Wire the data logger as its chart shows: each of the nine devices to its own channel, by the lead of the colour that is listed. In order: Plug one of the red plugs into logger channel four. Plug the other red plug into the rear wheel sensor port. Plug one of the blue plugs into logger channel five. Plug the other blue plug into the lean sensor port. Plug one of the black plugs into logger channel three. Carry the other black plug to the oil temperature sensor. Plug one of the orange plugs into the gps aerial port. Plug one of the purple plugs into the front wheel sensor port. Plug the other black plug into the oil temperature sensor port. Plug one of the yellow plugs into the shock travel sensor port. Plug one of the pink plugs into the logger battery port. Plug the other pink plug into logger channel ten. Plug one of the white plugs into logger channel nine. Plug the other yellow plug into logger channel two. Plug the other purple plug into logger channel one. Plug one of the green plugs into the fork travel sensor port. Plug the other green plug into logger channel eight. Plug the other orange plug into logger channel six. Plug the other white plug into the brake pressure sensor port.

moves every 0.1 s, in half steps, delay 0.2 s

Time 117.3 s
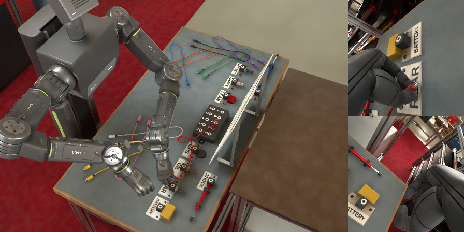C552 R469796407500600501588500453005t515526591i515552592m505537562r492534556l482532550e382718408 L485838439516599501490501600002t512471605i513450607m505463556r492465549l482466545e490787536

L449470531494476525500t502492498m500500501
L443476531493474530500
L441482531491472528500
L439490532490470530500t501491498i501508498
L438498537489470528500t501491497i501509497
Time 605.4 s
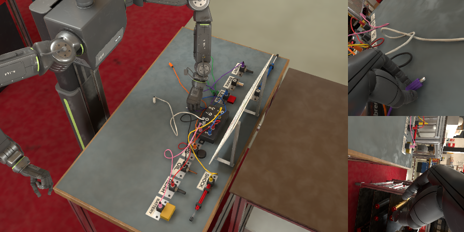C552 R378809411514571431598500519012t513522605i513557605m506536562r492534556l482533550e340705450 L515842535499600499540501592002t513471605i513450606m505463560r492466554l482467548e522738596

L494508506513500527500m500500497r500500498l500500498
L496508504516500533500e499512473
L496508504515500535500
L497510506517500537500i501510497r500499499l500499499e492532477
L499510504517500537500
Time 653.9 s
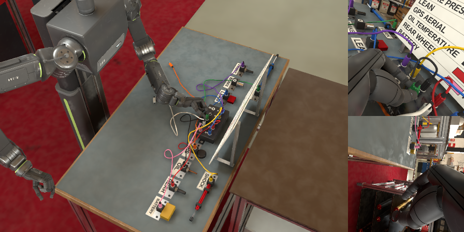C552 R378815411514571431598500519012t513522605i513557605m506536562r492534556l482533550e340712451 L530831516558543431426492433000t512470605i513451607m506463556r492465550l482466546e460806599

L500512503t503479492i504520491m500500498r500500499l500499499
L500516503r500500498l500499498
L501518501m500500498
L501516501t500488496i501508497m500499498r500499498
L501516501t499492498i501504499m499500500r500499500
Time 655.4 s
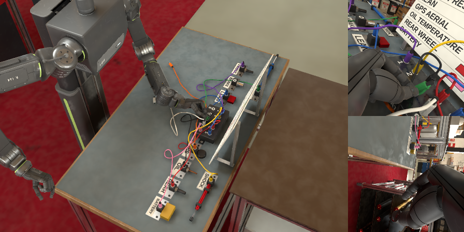C552 R378815411514571431598500519012t513522605i513557605m506536562r492534556l482533550e340712451 L529834517558542431426492433000t516467605i515458605m506463557r492465551l482466546e459806599

hold
hold
L503508503
hold
hold
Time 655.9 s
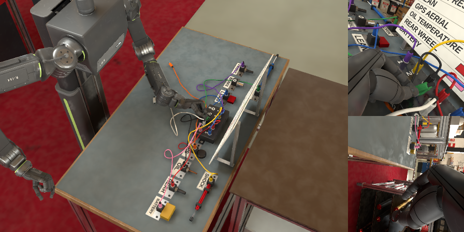C552 R378815411514571431598500519012t513522605i513557605m506536562r492534556l482533550e340712451 L529834516558542431426492433000t516467605i515458605m506463557r492465551l482466546e459806599

L500506503m500500501
L499504501t497496498i500499500m500501502r500500501l500500501
L499502501t496505499i498490501m500501504r500501503l500501502
Lt496510499i498486500m500500505l500501503
Lt496510499i498487500r500501503
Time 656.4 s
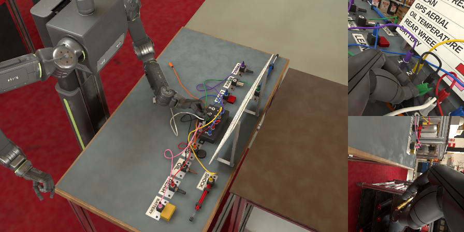C552 R378815411514571431598500519012t513522605i513557605m506536562r492534556l482533550e340712451 L529834516558543431426492433000t516468605i515456605m506464559r492465552l482467547e459806599

Lt497508499i499490500
Lt497506499i499493500l500500501
Lt497504500r500500501
Lt499500500
Lt501498501
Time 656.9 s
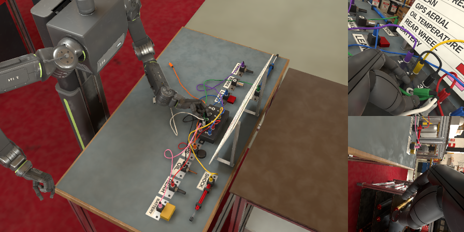C552 R378815411514571431598500519012t513522605i513557605m506536562r492534556l482533550e340712451 L529834516558543431426492433015t512480604i513442605m506463563r492466555l482467550e459806599

Lt501497501i499499501
hold
Li500500501
Li500501501
Li500502500
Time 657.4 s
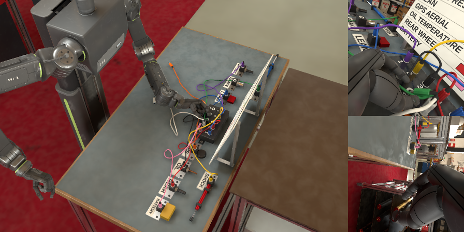C552 R378815411514571431598500519012t513522605i513557605m506536562r492534556l482533550e340712451 L529834516558543431426492433013t512478605i512442606m506463563r492466556l482467550e459806599

L499502504t500498500i500503500
L494502506i500503499
L490500510
L489496514
L484492518i500501500
L483490523
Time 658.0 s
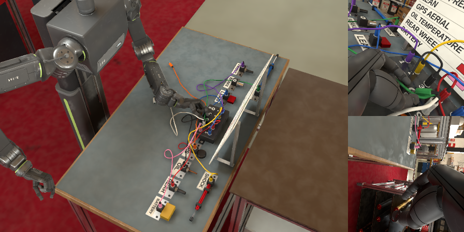C552 R378815411514571431598500519012t513522605i513557605m506536562r492534556l482533550e340712451 L528833517558543431426492433010t512476605i513445605m506463563r492466556l482467550e458806600

L483486523
L486482520i500499500
L489482514e480500511
hold
L496496504
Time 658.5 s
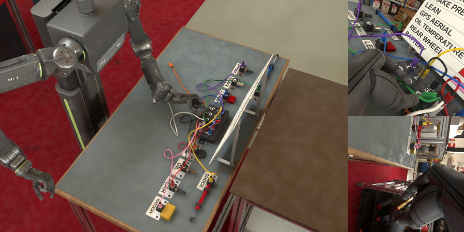C552 R378815411514571431598500519012t513522605i513557605m506536562r492534556l482533550e340712451 L524830522558543431426492433009t512476605i513446605m506463563r492466556l482467550e456806604

hold
L500502503
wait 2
L501496499
L503492497500502500500
L506486494500514500500
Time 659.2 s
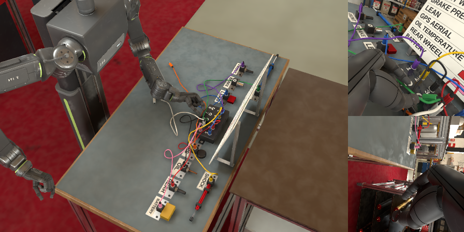C552 R378815411514571431598500519012t513522605i513557605m506536562r492534556l482533550e340712451 L524829522558543431426492433010t512476605i513445605m506463563r492466556l482467550e453806605

L507486496500528500500
L508488497500538500500
L507490499500544500500
L507492499500546500500e558468561
L508494497500546500500
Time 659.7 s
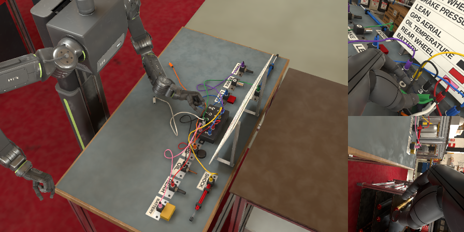C552 R378815411514571431598500519012t513522605i513557605m506536562r492534556l482533550e340712451 L525826521546543423416492446010t512476605i513445605m506463563r492466556l482467550e459804612

L508496497504546501500
L508498497506546503500
L508496497511546503500
L508496497514546503500e592440536
L510496496517544503500
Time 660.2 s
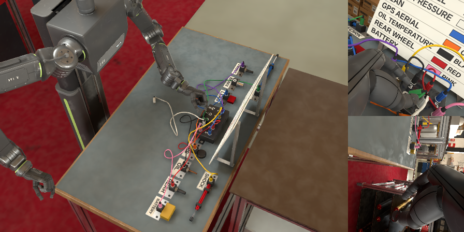C552 R378815411514571431598500519012t513522605i513557605m506536562r492534556l482533550e340712450 L525824519521545413404493473010t512476605i513445605m506463563r492466556l482467550e470797621

L510496496520542503500
L508496494523540500500
L508502494525540500500
L508502494527538499500
L510502496530538496500
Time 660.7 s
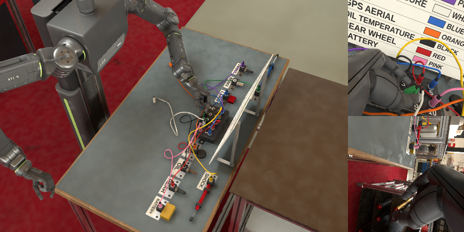C552 R378814411513571431598500519012t513522605i513557605m506536562r492534556l482533550e340711451 L526823517492556418400493504010t512476605i513445605m506463563r492466556l482467550e489785626

L508502494533534493500
L507504493534532492500
L506502492537528492500
L506502492538524490500e551452460
L504502490541518487500
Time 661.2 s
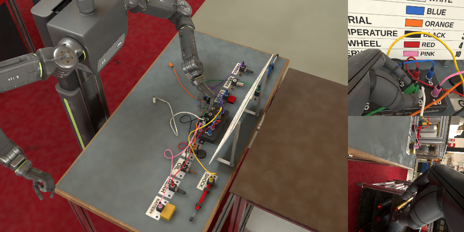C552 R378815411513571431598500519012t513522605i513557605m506536562r492534556l482533550e340711451 L528822516474575439405492531010t512476605i513445605m506463563r492466556l482467550e505770621

L504504490541514485500
L503504489542508483500
L503504489542506483500
L503500486544504482500
L503504486542504483500
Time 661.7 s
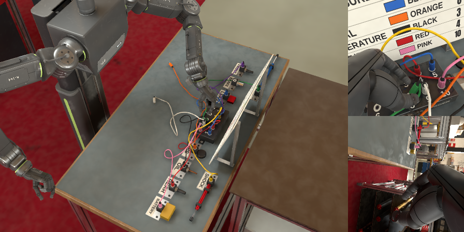C552 R378815411513571431598500519012t513522605i513557605m506536562r492534556l482533550e340712451 L529823514476590465408491539010t512476605i513445605m506463563r492466556l482467550e512765613

L507508484540504483500
L507510484534504486500
L510514487523502492500
L508514492e504494470
L506512497
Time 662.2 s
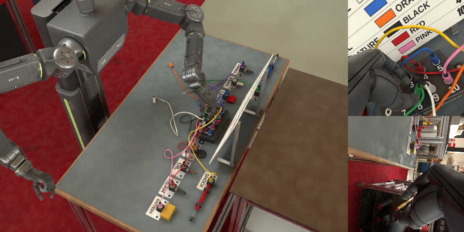C552 R378815411513571431598500519012t513522605i513557605m506536562r492534556l482533550e340712451 L531824512488599494408491539010t512476605i513445605m506463563r492466556l482467550e515764598

hold
hold
hold
L499508507t500499500i500502500
L499516513
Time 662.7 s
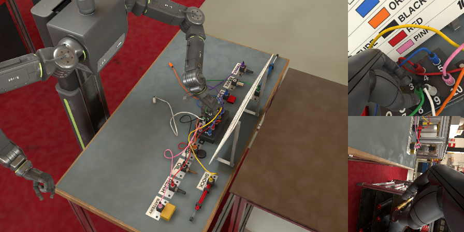C552 R378815411513571431598500519012t513522605i513557605m506536562r492534556l482533550e340712451 L532826511489599499408490539010t512476605i513445605m506463563r492466556l482467550e516764594

L501522516
L503522511
L501520504
L499516499
L496512493
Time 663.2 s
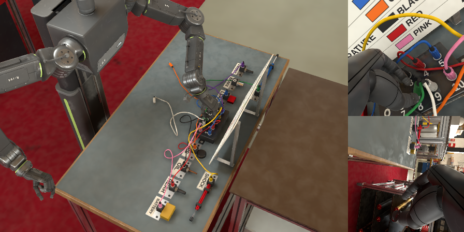C552 R378815411513571431598500519012t513522605i513557605m506536562r492534556l482533550e340712451 L532830512489599499408490539008t512475605i513447605m506463563r492466556l482467550e515765596

L496508490
L496504493
L496500496
Lt501499499
hold
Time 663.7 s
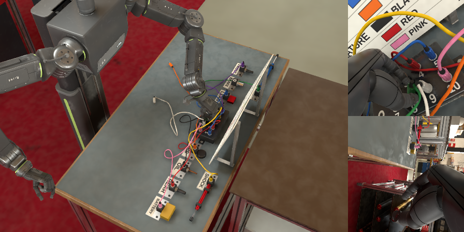C552 R378815411513571431598500519012t513522605i513557605m506536562r492534556l482533550e340712451 L532831511489599499408490539008t512475605i513447605m506463563r492466556l482467550e515766594

hold
hold
hold
Lt501496500i501505500
hold
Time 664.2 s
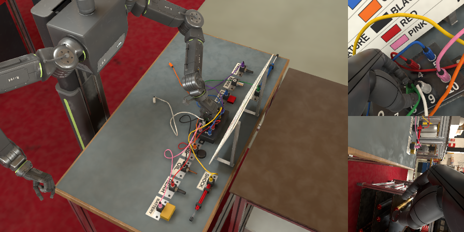C552 R378815411513571431598500519012t513522605i513557605m506536562r492534556l482533550e340712451 L531831510489599499408490539007t512475604i513447605m506463563r492466556l482467550e515766594

L499502504t500497500i500505500
Lt500499500i500502500
Lt501494499i501507498m500500498r500500499l500500499
Lt501492498i502509497m500500497r500500497l501500498
hold
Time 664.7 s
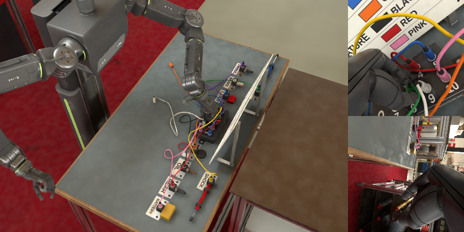C552 R378815411513571431598500519012t513522605i513557605m506536562r492534556l482533550e340712451 L531831511489599499408490539004t512473604i513451606m506463562r492466556l482467550e515766594

Lt501492498m500500497l501500498
Lr500500498l500500498
Lm500500497r500500498l500500498
hold
Lm500500497r500500498l500499498
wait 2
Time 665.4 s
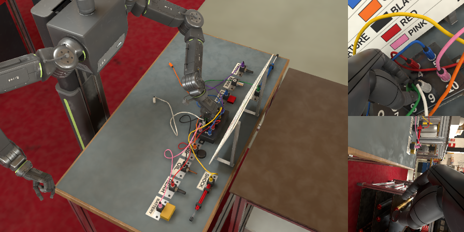C552 R378815411513571431598500519012t513522605i513557605m506536562r492534556l482533550e340712451 L531831511489599499408490539003t513472605i514451606m506463556r492467550l482467545e515766594

L501500504493498501500m500500499r500499499l500499499
L501500507484496501500
L501500513473492504500
L501500516466490506500
L503498520460486508500r500499499
L503500520456486510500e482510564
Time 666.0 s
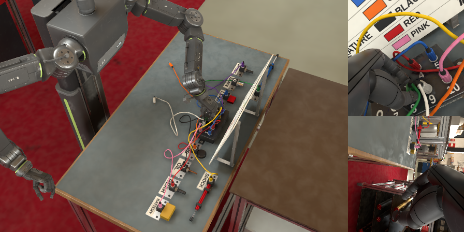C552 R378815411514571431598500519012t513522605i513557605m506536562r492534556l482533550e340712451 L531831511488599491408492537003t513472605i514451606m506463555r492466549l482465544e514767597

L501502518453486510500
L501504518455486508500
L501506518458486508500
L501506516460488508500
L501506513467490507500
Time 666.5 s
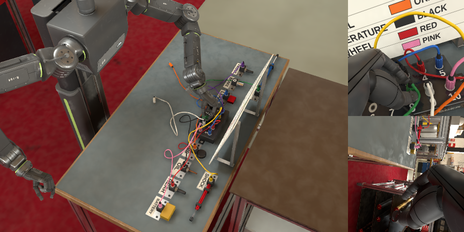C552 R378815411513571431598500519012t513522605i513557605m506536562r492534556l482533550e340712451 L532830514484590460404496529003t513472605i514451606m506463555r492465548l482465544e509770611

L501506510476492504500
hold
L499510504
L499510504497498500500
hold
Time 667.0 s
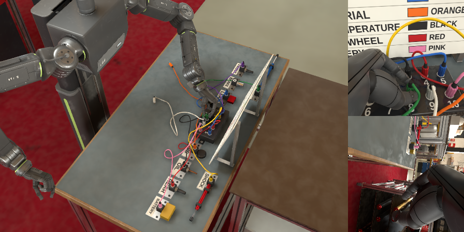C552 R378815411513571431598500519012t513522605i513557605m506536562r492534556l482533550e340711451 L532830515484578440403498523003t512472605i514451606m506463555r492465548l482465544e504775618

hold
L501508501
L501510501
L500512500
L499512501
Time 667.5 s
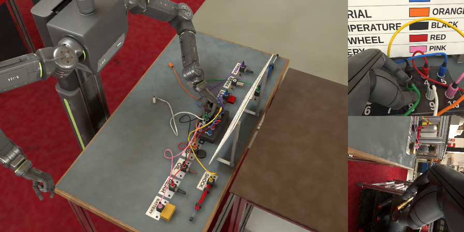C552 R378815411513571431598500519012t513522605i513557605m506536562r492534556l482533550e340711451 L532830515484578439403498523003t513472605i514451606m506463555r492465548l482465544e503775618

L499512501
hold
hold
hold
L500512503t501487496i502513495
L499514504t502481493i503519492m500500499
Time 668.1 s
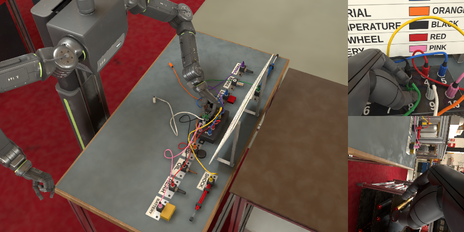C552 R378815411514571431598500519012t513522605i513557605m506536562r492534556l482533550e340711451 L532831515484578439403498522003t513472605i514451605m506463555r492465548l482465544e503775618

L497518503t501480492r499499499l500500499
L497520503
L497522503i504519492m500499499
L499524501t501481493e501502496
L499524501
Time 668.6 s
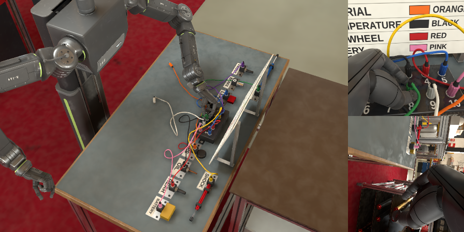C552 R378815411514571431598500519012t513522605i513557605m506536562r492534556l482533550e340711451 L532832515485578439403498523001t514471604i513452605m506463554r491464548l482465543e503776618

L501520501
hold
hold
hold
L497510503r500500499
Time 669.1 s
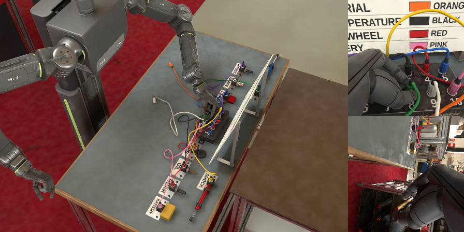C552 R378815411514571431598500519012t513522605i513557605m506536562r492534556l482533550e340712451 L532833515485577439403499523002t515471604i513452605m506462553r491464548l482465543e503776617

L497506503t500486495i503513494m500500501r500501501l500500501
Lt499497498i501502498m500500503r500501504l500501503
L499506504t498504500i499494500m500501505r500501505l500501504
L500498508t498505500i498493500m499502508r500501504
L503488514t498505501i498493501m499501507
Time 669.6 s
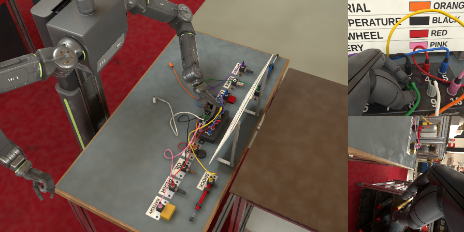C552 R378815411514571431598500519012t513522605i513557605m506536562r492534556l482533550e340712451 L532833515484578439403498523003t515472604i514451605m506462555r491465550l482466545e503776617

L503476520t498505500i499497500m500501506r500500503l500500501
L499468524t500502500m500499504l500500501
L494460528i500501500l500500501
L489456531t500499500r500500502l500500501
L477444531l500500501
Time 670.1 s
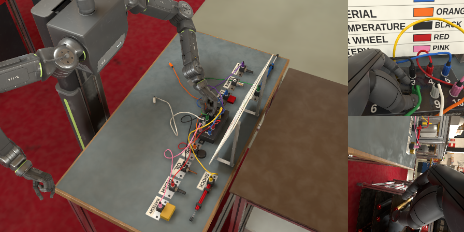C552 R378815411513571431598500519012t513522605i513557605m506536562r492534556l482533550e340712451 L532829519485578439403498522011t512477604i512444605m505463564r491466554l481466548e503772622

L467448530t500501501r500501501l501501502
L472460520m500500498
L484480510
hold
Lm500501499
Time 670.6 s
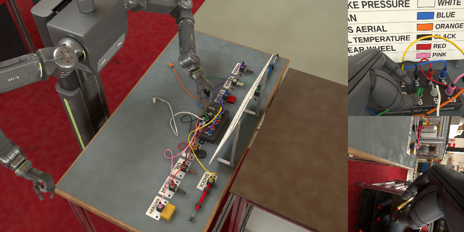C552 R378815411514571431598500519012t513522605i513557605m506536562r492534556l482533550e340712451 L528818524485578439402498522010t512477605i513445606m505463565r491466556l482467550e503767628

hold
hold
hold
L499510501
L499512501
L499512501
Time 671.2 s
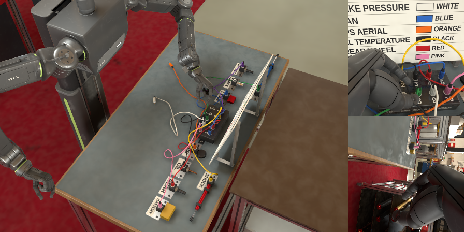C552 R378815411513571431598500519012t513522605i513557605m506536562r492534556l482533550e340711451 L527817524484578439403498522010t513477605i513445605m505464563r491467556l482467550e503767629

hold
hold
hold
L494504508t500501500i500499500
L487500516500502500500e500484514
L480494528501508499500
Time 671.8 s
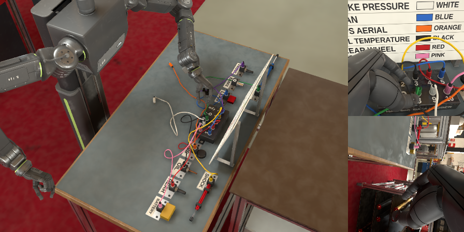C552 R378815411513571431598500519012t513522605i513557605m506536562r492534556l482533550e340711451 L527817524484578439403498522010t513477605i513445605m505464563r491467556l482467550e503767629

L474488542504516499500i500499500
L469488554507526499500
L469490562508534497500
L470496564510540496500
L474498565510542496500
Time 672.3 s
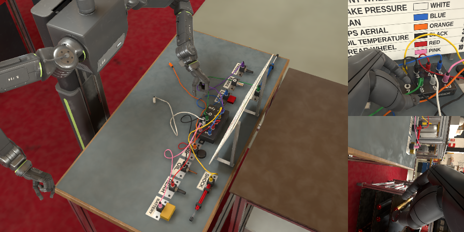C552 R378815411514571431598500519012t513522605i513557605m506536562r492534556l482533550e340711451 L522814532479580443405498533011t512478605i513444605m505464563r491467556l482467550e502761635

L476500561511544494500
L477502557510544493500
L477504554510544493500
L476506552508544492500
L476506552508546492500
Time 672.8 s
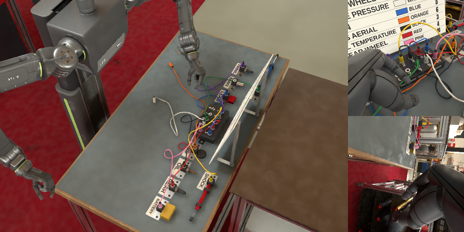C552 R378815411514571431598500519012t513522605i513557605m506536562r492534556l482533550e340711451 L516813546466585460422499563011t512478605i513444605m505464563r491467556l482467550e499745646

L479510552508546492500
L480510551507546490500
L479512549506544492500
L479512549504544490500
L477512548504544490500
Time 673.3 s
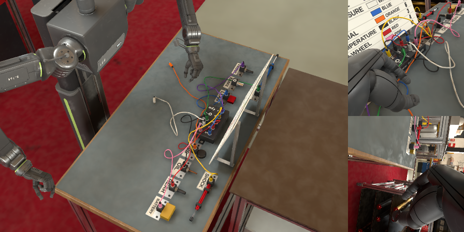C552 R378815411514571431598500519012t513522605i513557605m506536562r492534556l482533550e340711451 L511813557463590476445499583011t512478605i513444605m505464563r491467556l482467550e496740649

L479512549506546489500
L477514548503546489500
L479514549503546489500
L477516548501546487500
L480516548501544487500
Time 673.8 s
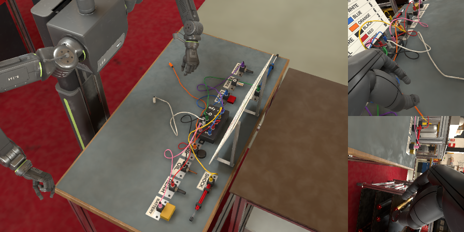C552 R378815411514571431598500519012t513522605i513557605m506536562r492534556l482533550e340711451 L506814569465594493478499598011t512478605i513444605m505464563r491467556l482467550e491737653

L480518548501544487500
L480518545500544489500
L480516545500544489500
L482516547499544487500
L482518549497546489500
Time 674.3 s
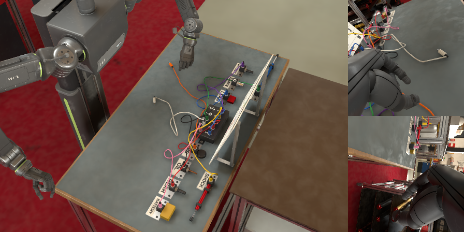C552 R378815411514571431598500519012t513522605i513557605m506536562r492534556l482533550e340711451 L502817579474597503511500599011t512478605i513444605m505464563r491467556l482467550e488736656

L482522549497546489500
L480524548496544490500
L479526547496544490500
L479528549494544489500
L480528551494544489500
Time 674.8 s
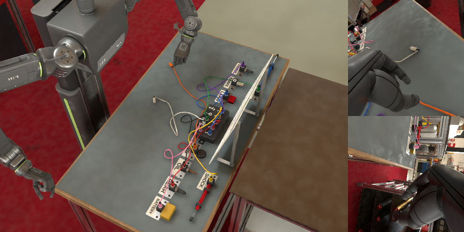C552 R378814411514571431598500519012t513522605i513557605m506536562r492534556l482533550e340711451 L498820590485599507544500590011t512478605i513444605m505464563r491467556l482467550e486735657

L480528551493544490500
L482530549493544490500
L482532549493544493500
L482536547493542493500
L482540544492540494500
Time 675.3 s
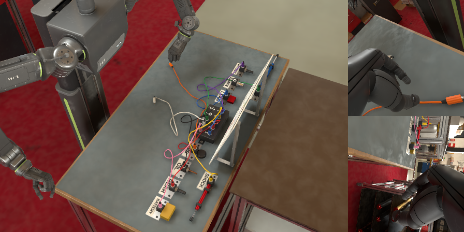C552 R378814411514571431598500519012t513522605i513557605m506536562r492534556l482533550e340711451 L494824600495600505571500570011t512478605i513444605m505464563r491467556l482467550e483734659

L486544540492534494500
L490544533494528494500
L494542523497518497500
L496536513499510499500
L497526506
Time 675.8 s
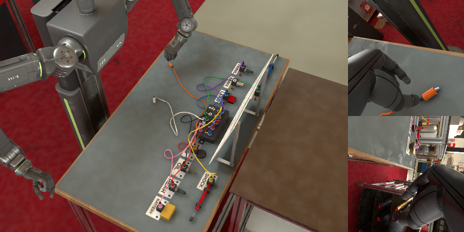C552 R378814411514571431598500519012t513522605i513557605m506536562r492534556l482533550e340711451 L491832608499600500586500551011t512478605i513444605m505464563r491467556l482467550e484735658

hold
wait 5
L501508499
hold
hold
hold
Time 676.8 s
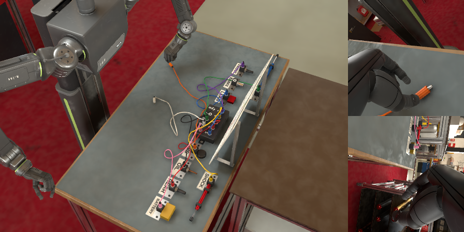C552 R378814411514571431598500519012t513522605i513557605m506536562r492534556l482533550e340711451 L491834609499600500587500550011t512478605i513444605m505464563r491467556l482467550e485736657

L500512500
L501518499
L501528499
L500534497
L500536497
L501536499
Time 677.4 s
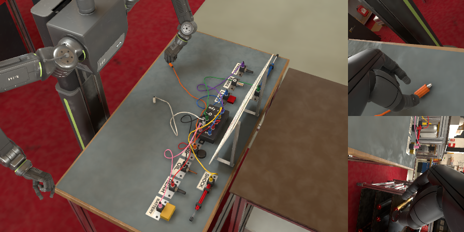C552 R378814411514571431598500519012t513522605i513557605m506536562r492534556l482533550e340711451 L491836608499600500587501550011t512478605i513444605m505464563r491467556l482467550e487738656

L500532500
L501528501
L500522500
L500518500
hold
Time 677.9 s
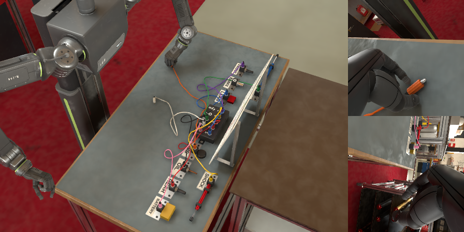C552 R378814411514571431598500519012t513522605i513557605m506536562r492534556l482533550e340711451 L491842608499600500587501550011t512478605i513444605m505464563r491467556l482467550e489740655

hold
L500512500500502500500
Lt500493500i500505500
hold
Li500506500
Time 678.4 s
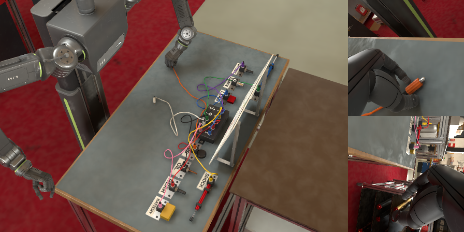C552 R378815411514571431598500519012t513522605i513557605m506536562r492534556l482533550e340711451 L491842608500600500587500549011t513478605i513445606m505464563r491467556l482467550e489741654

Lt500491499i501506500
Lt500490499i501506500
Lt500490499i501506500
Lt500493498i500503499
Lt500488496i501507497m500500498r500500498l500500499
